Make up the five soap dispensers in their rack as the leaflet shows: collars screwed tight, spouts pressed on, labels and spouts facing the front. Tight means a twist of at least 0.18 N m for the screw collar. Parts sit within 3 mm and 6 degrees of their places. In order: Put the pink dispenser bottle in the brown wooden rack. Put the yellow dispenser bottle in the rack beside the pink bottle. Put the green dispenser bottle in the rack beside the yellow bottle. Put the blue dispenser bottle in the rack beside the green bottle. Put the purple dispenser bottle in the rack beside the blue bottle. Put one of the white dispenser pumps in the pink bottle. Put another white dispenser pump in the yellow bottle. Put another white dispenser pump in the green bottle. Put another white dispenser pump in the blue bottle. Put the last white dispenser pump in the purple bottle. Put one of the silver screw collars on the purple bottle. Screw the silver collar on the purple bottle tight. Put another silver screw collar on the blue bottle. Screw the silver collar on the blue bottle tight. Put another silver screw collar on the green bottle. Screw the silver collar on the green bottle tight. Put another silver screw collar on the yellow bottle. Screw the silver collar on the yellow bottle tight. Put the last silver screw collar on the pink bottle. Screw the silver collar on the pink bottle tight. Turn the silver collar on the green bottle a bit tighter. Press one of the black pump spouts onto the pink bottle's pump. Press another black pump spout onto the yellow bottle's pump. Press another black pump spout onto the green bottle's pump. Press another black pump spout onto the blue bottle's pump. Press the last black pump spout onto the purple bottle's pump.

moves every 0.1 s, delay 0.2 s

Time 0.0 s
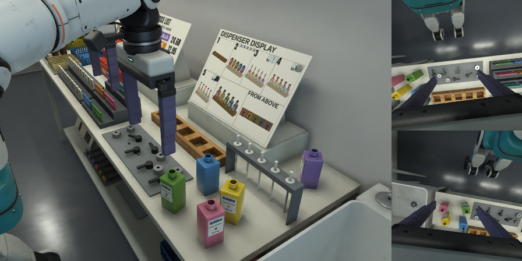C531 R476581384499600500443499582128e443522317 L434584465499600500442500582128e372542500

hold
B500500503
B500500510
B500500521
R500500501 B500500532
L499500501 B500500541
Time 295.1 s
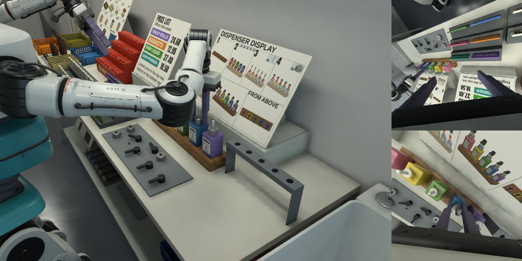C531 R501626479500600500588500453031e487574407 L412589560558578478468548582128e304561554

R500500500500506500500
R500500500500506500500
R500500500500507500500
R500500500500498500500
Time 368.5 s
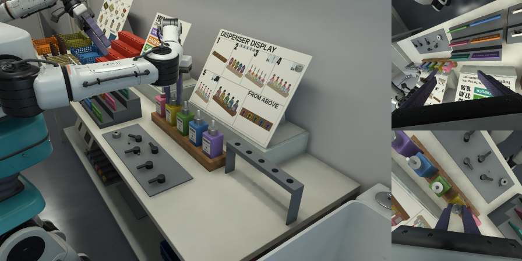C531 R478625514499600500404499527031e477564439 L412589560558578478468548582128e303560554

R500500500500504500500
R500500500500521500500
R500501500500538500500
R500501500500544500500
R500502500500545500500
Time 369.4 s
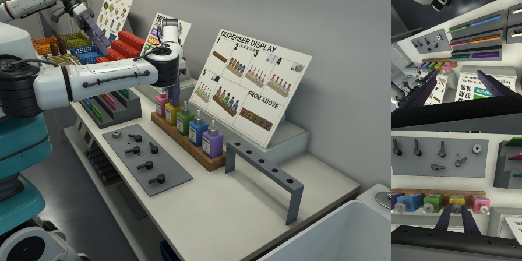C531 R479625514499600501472499596031e477565439 L412589560558578478468548582128e303560554

R499501500500545500500
R500501500500545501500
R500501500500546501500
R499501500500546500500
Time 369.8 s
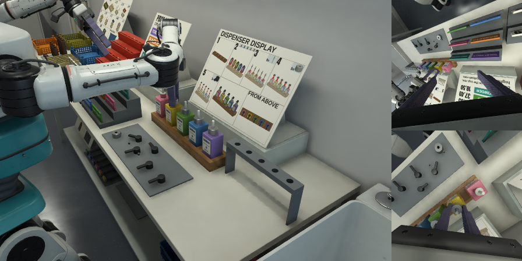C531 R479625514500600501548499588031e477565439 L412589560558578478468548582128e303560554

R499501500500545500500
R500501500500545501500
R500501500500545501500
R499502500500546500500
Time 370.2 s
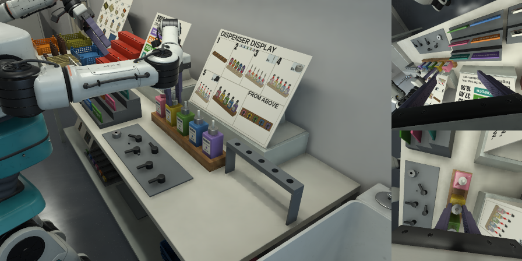C531 R479625513500600501590500544031e477566439 L412589560558578478468548582128e303560554

R499501500500546500500
R500501500500545501500
R500501501500545501500
R499501501500545500500
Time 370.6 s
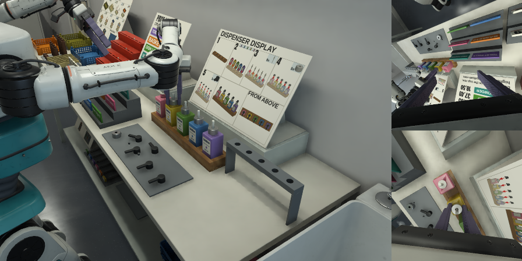C531 R478625513500600500597500476031e477567439 L412589560558578478468548582128e303560554

R499501500500546500500
R500501500501546500500
R500501500501545500500
R500501501500545501500
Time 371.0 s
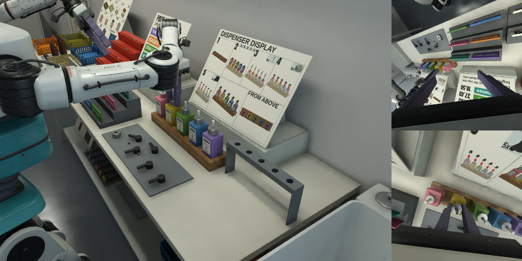C531 R478625513501600500558499419031e477567439 L412589560558578478468548582128e303560554

R500501501500546501500
R500501501500546500500
R500501501500545500500
R500501500500545500500
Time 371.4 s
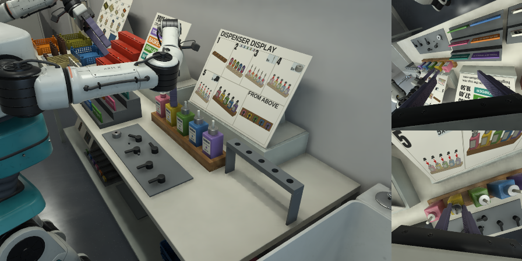C531 R478625514500600499483499401031e477568439 L412589560558578478468548582128e303560554

R500501500500545500500
R500501500500546500500
R500501500500546500500
R500501500500543500500
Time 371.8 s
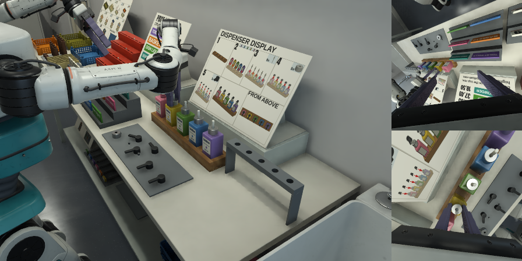C531 R478626514500600499430499429031e477569439 L412589560558578478468548582128e303560554

R500501500500528500500
hold
R500501500
hold
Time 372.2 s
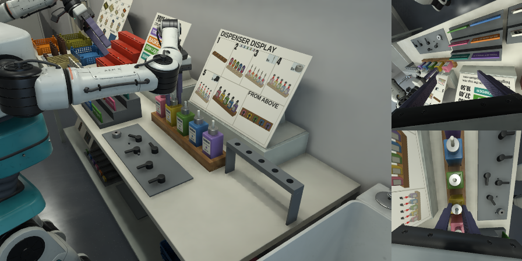C531 R478626514500600500407500464031e477570439 L412589560558578478468548582128e303560554

R500501500500500500514
R500501500500500500510
hold
hold
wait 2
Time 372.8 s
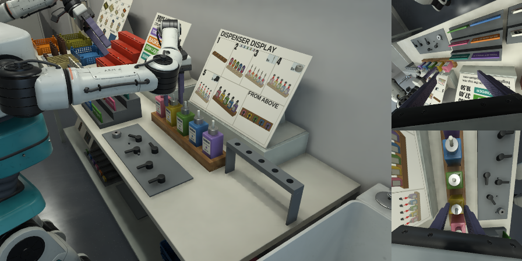C531 R478626514500600499407499464044e477570439 L412589560558578478468548582128e303560554

R500500500500497500500
R500500500500480500500
R500500500500460500500
R500500500500451500500
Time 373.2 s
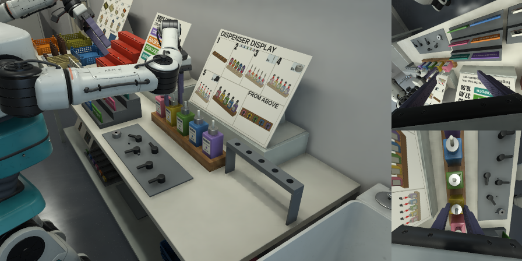C531 R478626514500600499409499459041e477570439 L412589560558578478468548582128e303560554

R500500500500450500500
R500500500500449500500
R500499500501449500500
R500500499501449500500
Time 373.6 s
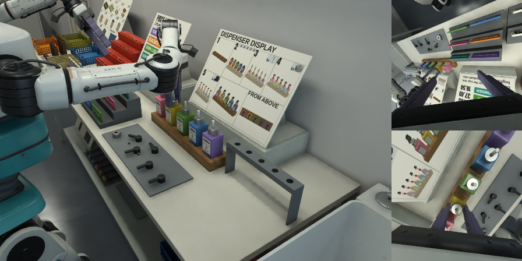C531 R477626514500600499461499408041e477569439 L412589560558578478468548582128e303560554

R501500499500449500500
R501500500500449500500
R500500501500449500500
R500500500500449500500
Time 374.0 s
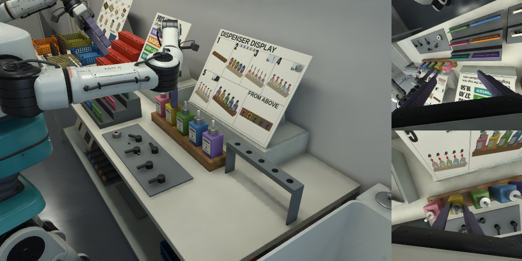C531 R478626513500600500538500407041e477568439 L412589560558578478468548582128e303560554

R500500500500449500500
R500500499501449500500
R500500500501449500500
R500500500500449500500
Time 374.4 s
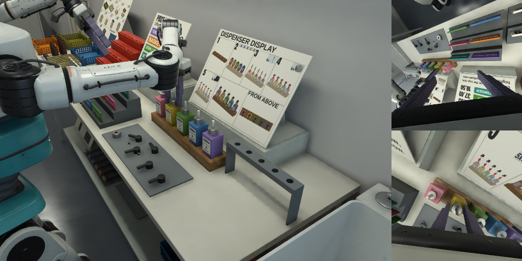C531 R478626513500600500592500461041e477567439 L412589560558578478468548582128e303560554

R500500501500449500500
R500500501500449500500
R500500500500449500500
R500500500500449500500
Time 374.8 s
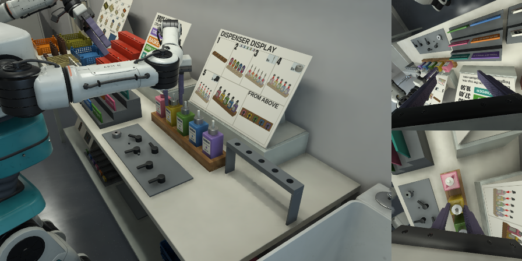C531 R479626513500600501592500538041e477566439 L412589560558578478468548582128e303560554

R501500500500449500500
R500500500500449500500
R500500500500449500500
R500499500500449500500
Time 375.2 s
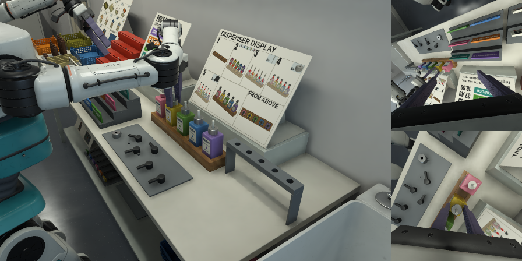C531 R479626514499600501538500593041e477565439 L412589560558578478468548582128e303560554

R501500500500449500500
R501500500500449500500
R500500500500451500500
R500500500500462500500
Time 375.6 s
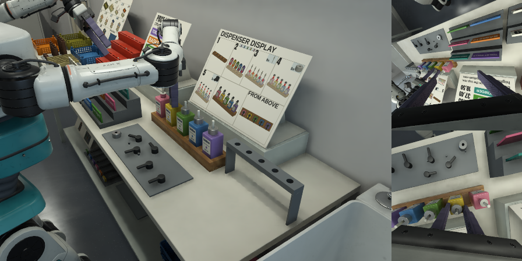C531 R479626514499600500461499592041e477565439 L412589560558578478468548582128e303560554

R500500500500476500500
R500500500500488500500
hold
hold
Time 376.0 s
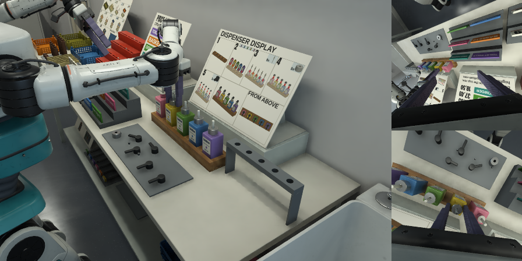C531 R479626514499600500422499562041e477565439 L412589560558578478468548582128e303560554

R500500500500500500496
hold
hold
R500500500500500500496
hold
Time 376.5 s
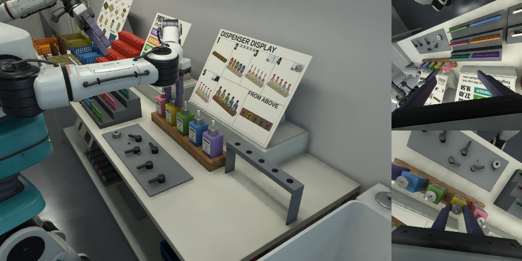C531 R479626514499600500421499561037e477565439 L412589560558578478468548582128e303560554

R500500500500500500496
hold
R500500500500500500496
hold
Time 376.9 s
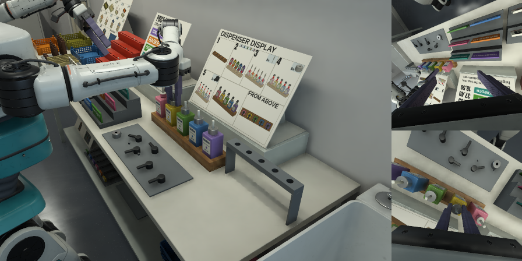C531 R479626514499600500420499561029e477565439 L412589560558578478468548582128e303560554

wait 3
R500500500500504500500
R500500500500512500500
R500501500500519500500
R500501500500521500500
R500501500500520500500
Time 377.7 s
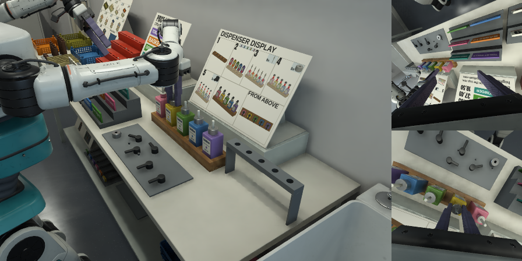C531 R479626514499600500432499573029e477565439 L412589560558578478468548582128e303560554

R500501500500520500500
R500501500500520500500
R500501500500520500500
R500501500500520500500
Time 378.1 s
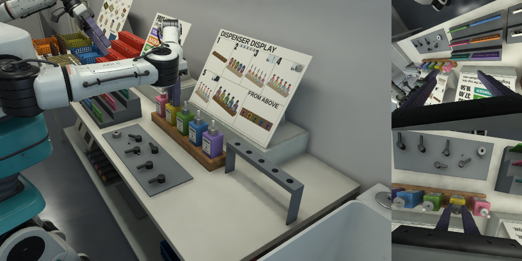C531 R479626514499600500454499589029e477565439 L412589560558578478468548582128e303560554

R500501500500520500500
R500501500500520500500
R500501500500520500500
R500501500500520500500
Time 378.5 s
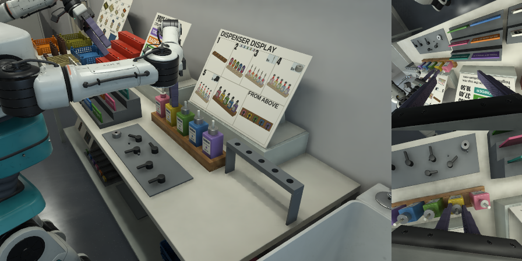C531 R479626514499600500488500599029e477565439 L412589560558578478468548582128e303560554

R500501500500520500500
R500501500500520500500
R500500500500520500500
R500500500500520500500
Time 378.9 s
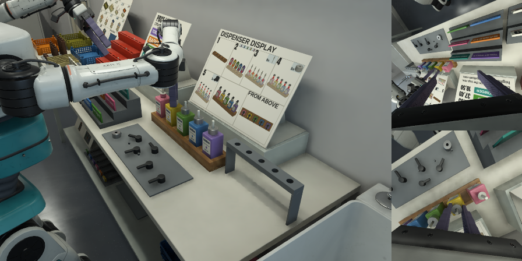C531 R479626514500600500515500599029e477565439 L412589560558578478468548582128e303560554

R500500500500520500500
R500501500500520500500
R500501500500520500500
R500501500500520500500
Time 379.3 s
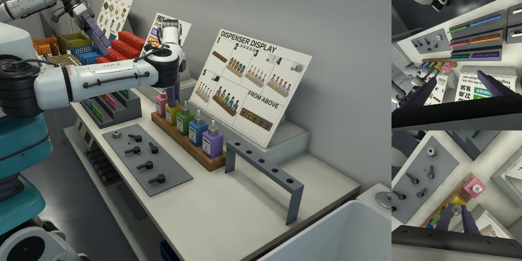C531 R479626514500600501548500588029e477566439 L412589560558578478468548582128e303560554

R500501500500520500500
R500501500500520500500
R500500500500520500500
R500501500500520500500
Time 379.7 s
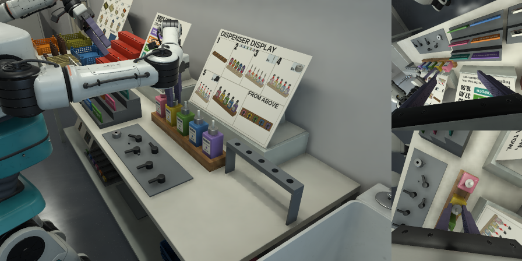C531 R479626513500600501570500571029e477566439 L412589560558578478468548582128e303560554

R500501500500520500500
R500501500500520500500
R500501500500520500500
R500501500500520500500
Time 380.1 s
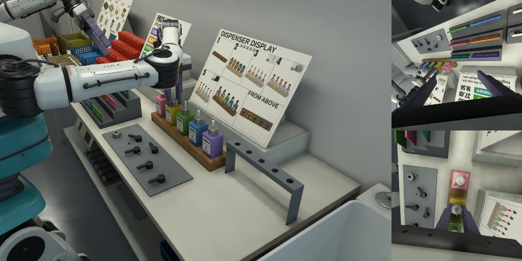C531 R479626513500600501589500546029e477566439 L412589560558578478468548582128e303560554

R500501500500521500500
R500500500500492500500
hold
hold
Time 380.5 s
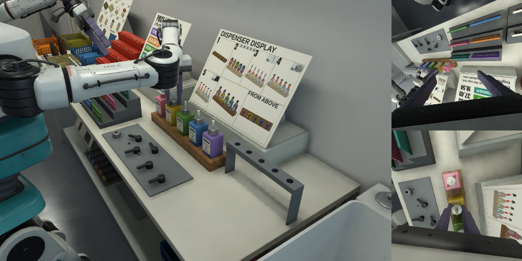C531 R479626513500600501597499523030e477566439 L412589560558578478468548582128e303560554

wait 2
R500500500500500500490
hold
R500500500500502500500
R500500500500504500500
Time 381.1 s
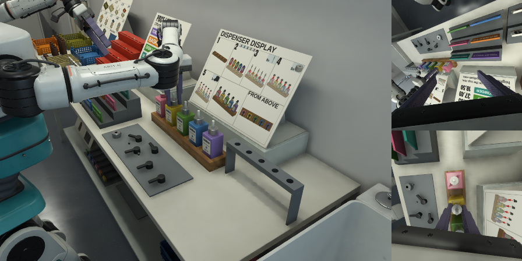C531 R479626513500600501594499534029e477566439 L412589560558578478468548582128e303560554

R500500500500506500500
R500500500500506500500
R500500500500505500500
R500500500500506500500
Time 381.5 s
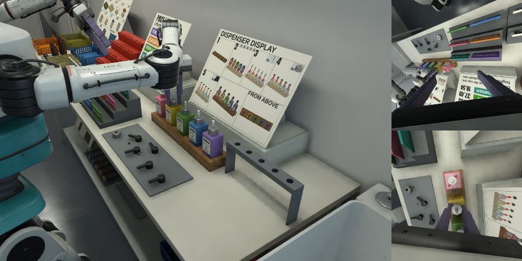C531 R479626513500600501596499528029e477566439 L412589560558578478468548582128e303560554

R500500500500500500500
hold
hold
hold
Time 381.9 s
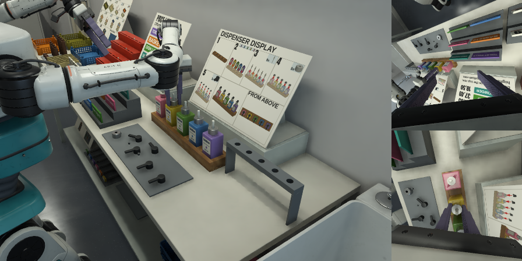C531 R479626513500600501596499526029e477566439 L412589560558578478468548582128e303560554

hold
hold
R500500500500501500500
R500500500500502500500
R500500500500503500500
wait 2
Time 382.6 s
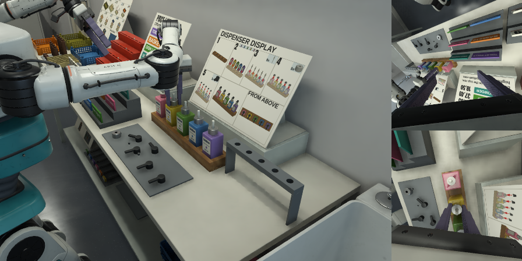C531 R479626513500600501597499524029e477566439 L412589560558578478468548582128e303560554

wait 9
R500500500500501500500
R500500500500502500500
R500500500500503500500
R500500500500504500500
hold
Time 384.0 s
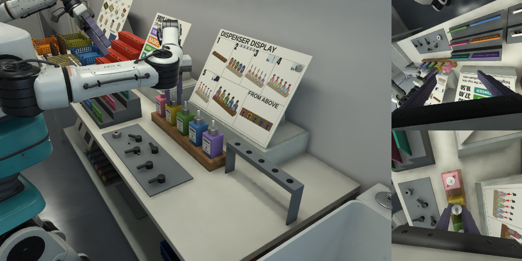C531 R479626513500600501597499523029e477566439 L412589560558578478468548582128e303560554

hold
hold
hold
hold
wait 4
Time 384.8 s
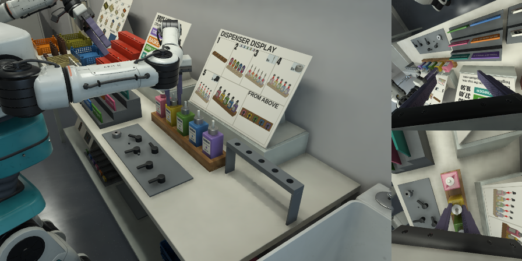C531 R479626513500600501598499521029e477566439 L412589560558578478468548582128e303560554

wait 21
R500500500500503500500
R500500500500505500500
R500500500500506500500
R500500500500499500500
hold
